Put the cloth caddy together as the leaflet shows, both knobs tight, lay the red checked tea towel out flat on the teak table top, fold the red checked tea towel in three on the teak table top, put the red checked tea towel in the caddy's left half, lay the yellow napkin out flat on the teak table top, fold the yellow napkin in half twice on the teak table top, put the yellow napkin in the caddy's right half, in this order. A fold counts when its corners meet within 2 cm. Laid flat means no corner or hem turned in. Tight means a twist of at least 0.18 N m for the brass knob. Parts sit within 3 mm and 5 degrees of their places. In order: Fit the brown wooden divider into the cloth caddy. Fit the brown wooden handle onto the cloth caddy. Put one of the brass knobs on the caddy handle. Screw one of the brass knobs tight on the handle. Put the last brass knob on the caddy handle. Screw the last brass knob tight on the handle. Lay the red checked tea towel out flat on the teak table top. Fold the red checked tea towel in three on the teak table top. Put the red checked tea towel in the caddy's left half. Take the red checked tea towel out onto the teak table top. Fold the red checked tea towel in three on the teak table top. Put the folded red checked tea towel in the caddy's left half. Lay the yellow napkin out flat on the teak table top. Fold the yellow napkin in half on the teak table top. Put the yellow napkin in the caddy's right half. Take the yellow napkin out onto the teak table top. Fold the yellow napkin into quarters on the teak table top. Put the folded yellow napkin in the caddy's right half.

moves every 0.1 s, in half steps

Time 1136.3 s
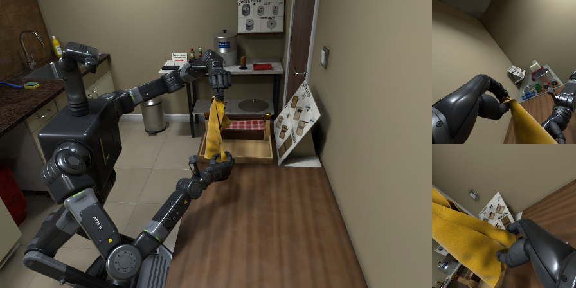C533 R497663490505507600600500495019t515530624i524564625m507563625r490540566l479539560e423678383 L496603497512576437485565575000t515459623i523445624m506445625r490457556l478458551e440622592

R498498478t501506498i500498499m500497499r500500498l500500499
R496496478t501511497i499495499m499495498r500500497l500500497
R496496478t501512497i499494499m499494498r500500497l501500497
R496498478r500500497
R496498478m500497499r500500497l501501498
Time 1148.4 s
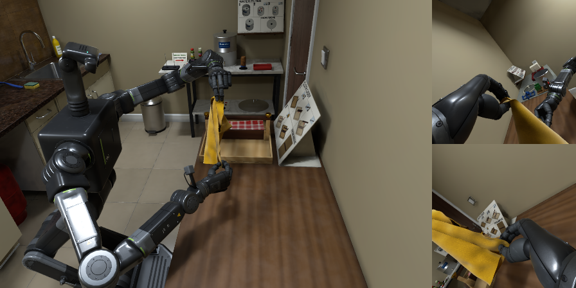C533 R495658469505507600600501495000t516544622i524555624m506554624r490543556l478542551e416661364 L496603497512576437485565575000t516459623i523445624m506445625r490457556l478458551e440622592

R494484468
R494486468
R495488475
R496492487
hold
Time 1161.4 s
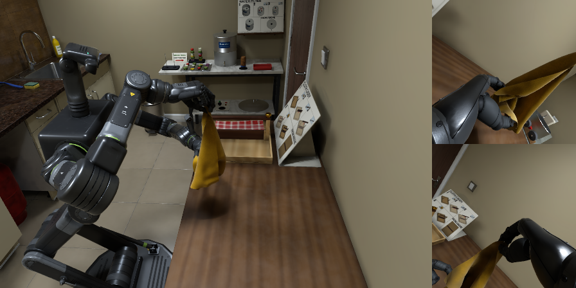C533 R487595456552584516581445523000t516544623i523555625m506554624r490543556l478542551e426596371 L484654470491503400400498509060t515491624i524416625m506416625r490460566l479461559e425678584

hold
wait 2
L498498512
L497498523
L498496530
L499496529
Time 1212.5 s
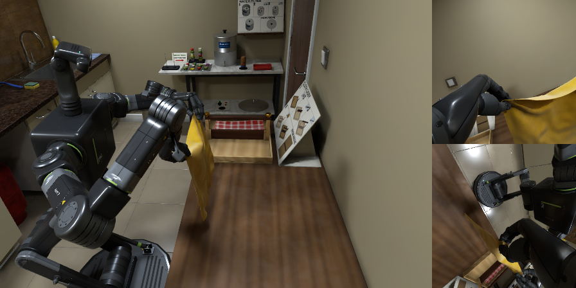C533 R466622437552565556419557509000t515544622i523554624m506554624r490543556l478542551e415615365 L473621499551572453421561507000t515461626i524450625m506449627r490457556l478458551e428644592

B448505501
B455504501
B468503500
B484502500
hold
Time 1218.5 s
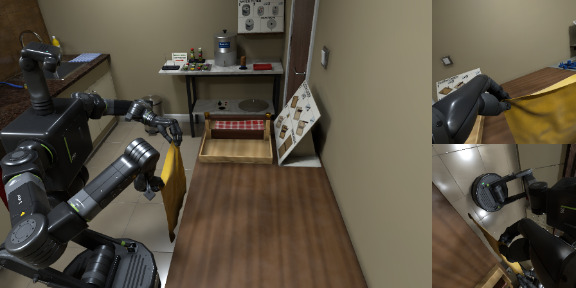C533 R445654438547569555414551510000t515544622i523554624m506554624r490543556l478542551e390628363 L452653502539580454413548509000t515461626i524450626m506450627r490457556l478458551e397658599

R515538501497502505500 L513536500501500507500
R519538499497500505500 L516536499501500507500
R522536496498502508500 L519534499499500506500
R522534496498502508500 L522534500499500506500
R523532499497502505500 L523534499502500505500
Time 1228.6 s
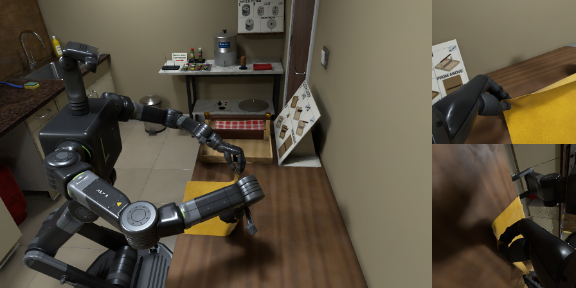C533 R507686432536580547407535511000t515544622i523554624m506554624r490543556l478542551e443639382 L513685496521587456404528509000t515461626i524450626m506450627r490457556l478458551e434666585

R457458505505498498500 L460456508501500507500
R460460504504498497500e476486467 L461458506501500507500e502474517
R459460506504498497500 L461458505501500507500
R457458505505498498500 L460458504501502507500
R457458505505498498500 L460458504500500509500
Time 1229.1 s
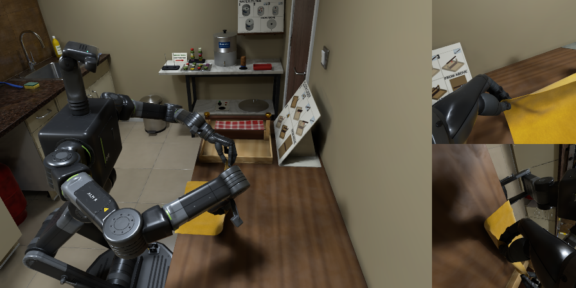C533 R496676433537578551408537511000t515544622i523554624m506554624r490543556l478542551e436636373 L503675497516589457403522509000t515461626i524450626m506450627r490457556l478458551e435661589

R457458505 L459456501502500510500
R458458507503498499500 L459458501501500512500
R458458507503500499500 L460456504498502512500
R459458506501500498500 L461460506497502514500
R456460506501500498500 L462460507499500515500
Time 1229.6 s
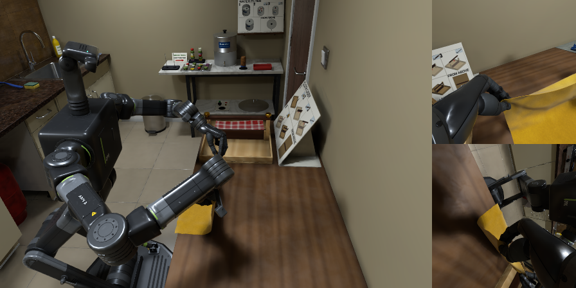C533 R486666434538576553408538511000t515544622i523554624m506554624r490543556l478542551e430634367 L493665498507589456401512509000t515461626i524450625m506450627r490457556l478458551e436656591

R457458505501498498500e479480480 L461460506499500515500
R455458504499498497500 L461458506498500517500e509468505
R455458504499500497500 L461458506498500517500
R456458506 L461458506498500517500
R455460508501500498500 L459460506498502517500
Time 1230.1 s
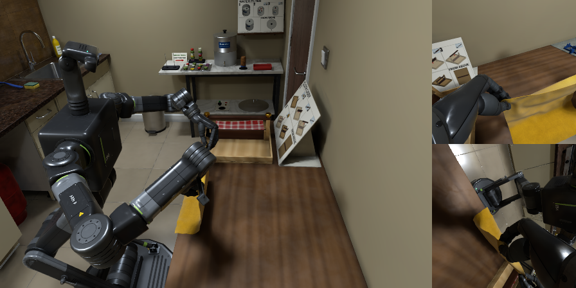C533 R476656435540575553409540511000t515544622i523554624m506554624r490543556l478542551e425629363 L483656499495589454400499509000t515461626i524450625m506450627r490457556l478458551e438649592

R456460506 L460460504498502517500
R454462505499500497500 L461462505498500517500
R455460504 L461460505497500514500
R454462505 L461462506497500514500
R456462506501498498500 L461462506500502513500
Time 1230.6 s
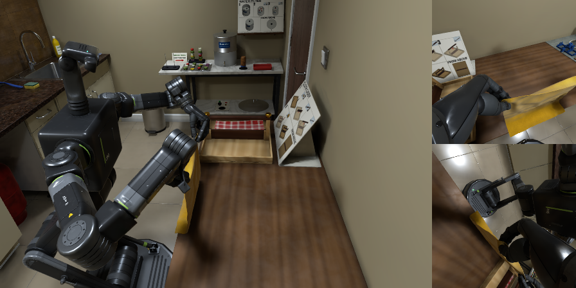C533 R465647436541575552410542511000t515544622i523554624m506554624r490543556l478542551e420626360 L473646500483586452401486509000t515461626i524450625m506450627r490457556l478458551e439643592

R453462507 L459464506500502513500
R452462506 L460464504501500512500
R451464508 L460464504502500510500
R452466506 L460464504502500510500
R456470506 L461466505502500510500
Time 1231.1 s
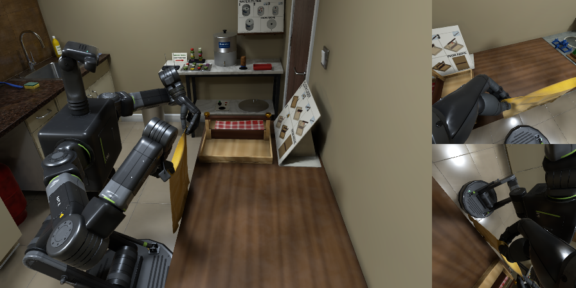C533 R454638438541574553410543511000t515544622i523554624m506554624r490543556l478542551e417623358 L463638501475584453403476509000t515461626i524450625m506450627r490457556l478458551e442637591

R460474504 L465472507502500510500
R470478502e488486494 L473478504501502507500
R478484502 L478482502500502504500e503486499
R487490502
L495494502
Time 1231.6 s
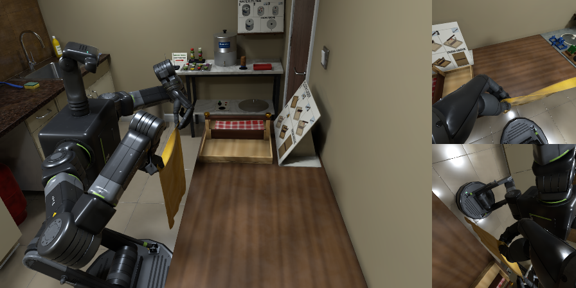C533 R447634438541574553410543510000t515544622i523554624m506554624r490543556l478542551e414620356 L457633502470583453405471510000t515461626i524450625m506450627r490457556l478458551e443633590

hold
hold
hold
hold
R499498502
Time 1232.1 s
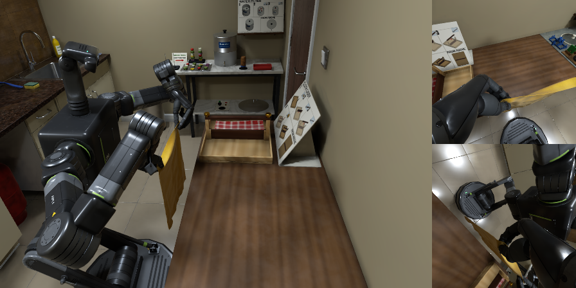C533 R447634438541574553410542510000t515544622i523554624m506554624r490543556l478542551e414620356 L457633502470583454405471510000t515461626i524450625m506450627r490457556l478458551e442633590

hold
hold
R499498502
hold
hold
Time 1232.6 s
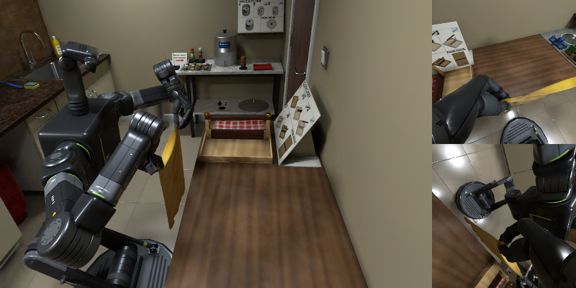C533 R447634438541574553410542510000t515544622i523554624m506554624r490543556l478542551e414620356 L457633502470583454405471510000t515461626i524450625m506450627r490457556l478458551e442633590

hold
hold
hold
hold
hold
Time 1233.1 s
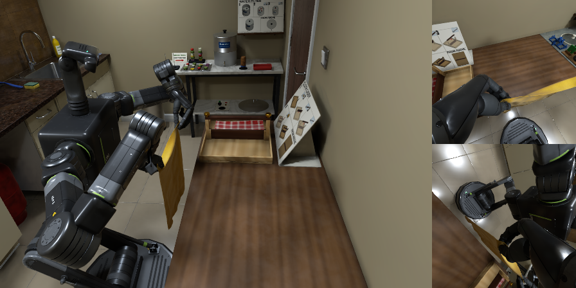C533 R447634438541574553410542510000t515544622i523554624m506554624r490543556l478542551e414620356 L457633502470583454405471510000t515461626i524450625m506450627r490457556l478458551e442633590

hold
hold
hold
hold
hold
R497506501 L497506501
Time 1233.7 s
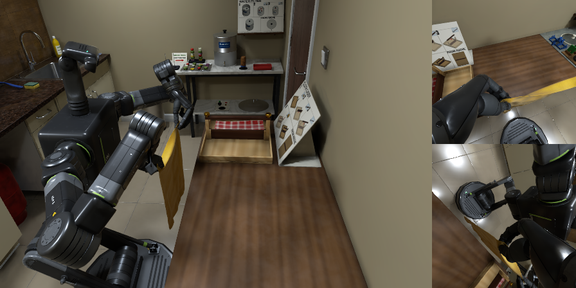C533 R447634438541574553410542510000t515544622i523554624m506554624r490543556l478542551e414620356 L457633502470583454405471510000t515461626i524450625m506450627r490457556l478458551e442633590

R496516503 L495516502
R495528502 L495528502
R496536500 L495536502
R496542498 L496542503
R497546501 L496546503
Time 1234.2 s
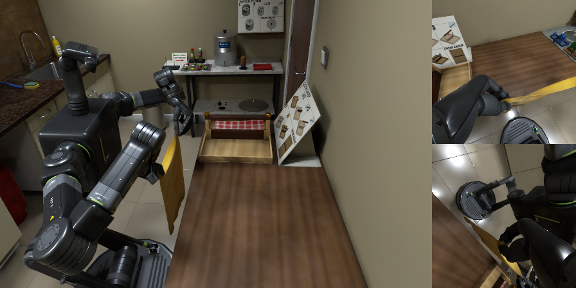C533 R446643438541574553410542510000t515544622i523554624m506554624r490543556l478542551e412623355 L456642502470583454405471510000t515461626i524450625m506450627r490457556l478458551e440638592

R496546503 L499548502
R495546504499500502500 L499548502
R499544502 L501546503499498497500
R504544502 L501544503499500493500
R510542498499500502500 L506542501498500490500
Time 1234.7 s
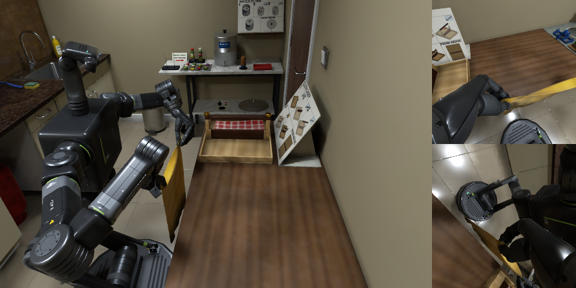C533 R447654439540575553410542510000t515544622i523554624m506554624r490543556l478542551e409627354 L457654502472584453404474510000t515461626i524450625m506450627r490457556l478458551e436645595

R517542498 L512540499499500488500
R524540497501500503500 L519540499498500486500
R527538496501500503500 L522540498498500486500
R531538496 L526542498498500486500
R536538496499500502500 L529540497498500486500
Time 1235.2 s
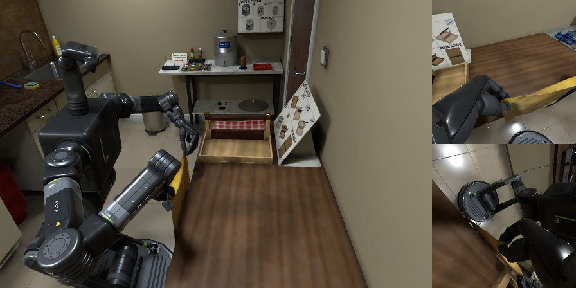C533 R453665438539575553409540510000t515544622i523554624m506554624r490543556l478542551e411631354 L463664501482586452402485510000t515461626i524450625m506450627r490457556l478458551e431652598

R540538496 L532538499498498487500
R540536496501500503500 L533534497498498487500
R538536497501502503500 L533532497498500486500
R536534496499502502500e520508510 L533532497498500486500
R536532496499500502500 L532532499500500487500
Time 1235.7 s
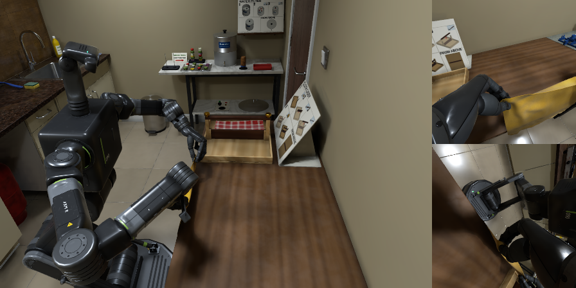C533 R463674437537576553408537511000t515544622i523554624m506554624r490543556l478542551e416635357 L472673500492587451401496510000t515461626i524450625m506450627r490457556l478458551e428658598

R536530496499500502500 L532532499502498488500e492514498
R535530498 L532528499503498486500
R536532496499500502500 L535530498503498486500
R538532497 L535532498503500486500
R540530496 L538532497503500486500
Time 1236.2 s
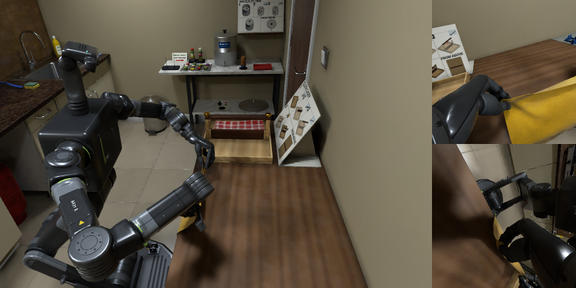C533 R473682436535577553407536510000t515544622i523554624m506554624r490543556l478542551e421638361 L481681500502589454401507510000t515461626i524450626m506450627r490457556l478458551e426662596

R540528496500500500500 L538528497503498486500
R540524496 L540524496503498486500
R543520495501502503500 L540522496503500486500
R543516495 L540520496503500486500
R543514495497500501500 L540516496502498488500
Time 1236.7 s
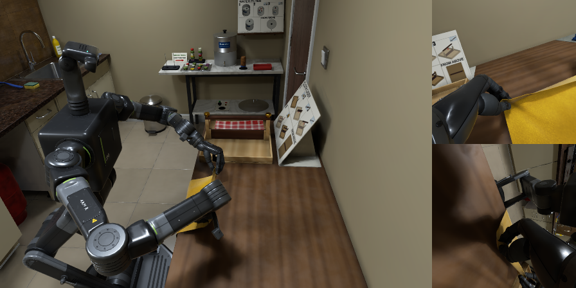C533 R484689434534577553407534511000t515544622i523554624m506554624r490543556l478542551e428641366 L492687499513589456402519510000t515461626i524450626m506450627r490457556l478458551e426667593

R543510495496500500500 L542514497501498489500
R545508496496502500500 L545512496500500491500
R547506495494504499500 L545512496500500491500
R545506496494504499500 L543508495499500493500
R538504497494502499500e528492528 L538504497499500493500e511500488
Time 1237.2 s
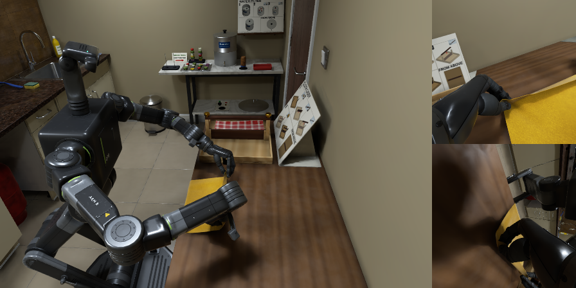C533 R496691433535580549407534511000t515544622i523554624m506554624r490543556l478542551e435642373 L504691497519588456404525510000t515461626i524450626m506449627r490457556l478458551e429669589

R528502499496502500500 L530500498498500495500
R521498499496502500500 L522500498498498495500
R516498499 L514500498
R513498500 L513498500499500497500
R512500499498500499500 L512498499
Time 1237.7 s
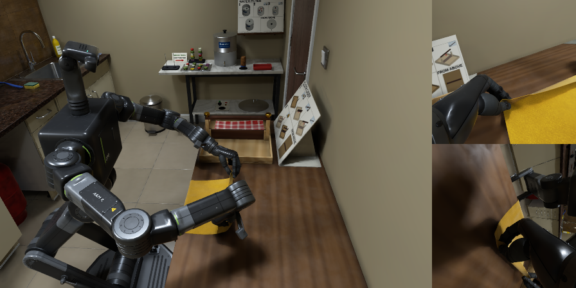C533 R501692433535581547407534511000t515544622i523554624m506554624r490543556l478542551e439641378 L509691497521587456404528509000t516461626i524450626m506449627r490457556l478458551e430669586

R512498499 L512498499499500497500
R512498499498500499500 L512498499
R512498499 L512498499
R512500499 L512498499501500498500
R511500501 L512498499500500496500
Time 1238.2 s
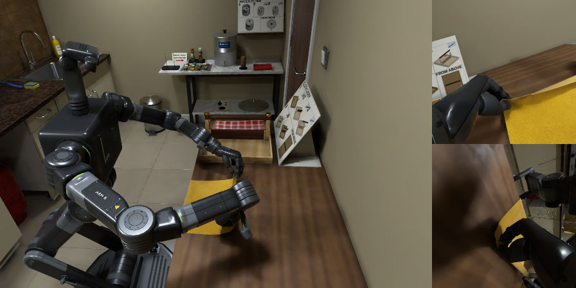C533 R504692432535581546407534511000t515544622i523554624m506554624r490543556l478542551e441641380 L513691496523587456405530509000t516461626i524450626m506449627r490457556l478458551e432669585

R512500499498502499500 L512498499
R510498498 L512500499
R505498498
hold
hold
